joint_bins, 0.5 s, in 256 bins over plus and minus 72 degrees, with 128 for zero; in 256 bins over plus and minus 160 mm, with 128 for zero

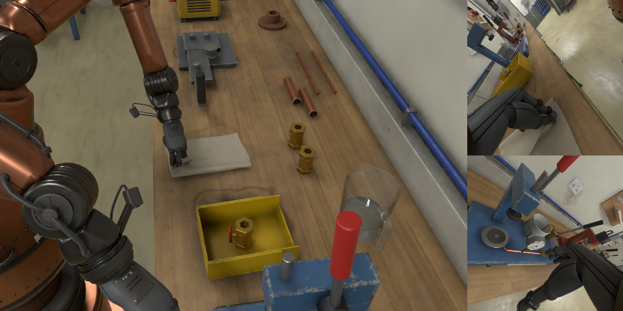R joints -34 51 -21 84 -38 23 50, 613 3 277, 0 0 -100, 100 0 0, 81, tips 13 -10 103, 18 89 104, 3 90 105, -11 90 102. L joints 98 49 32 118 31 14 -144, 232 422 24, 0 -1 -100, -86 51 0, 0, tips 12 -35 106, 20 -39 104, 6 -43 107, -8 -36 47. Torso joints 265. Camera 844 -148 827, -43 59 -69, 80 59 1

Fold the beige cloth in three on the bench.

128 128 128 128 128 128 128 255 128 128 128 128 128 128 128 128 128 128 128 128 130 126 126 127 128 132 127 72 127 143 129 128 116 129 128 116 129 128 129 133 128
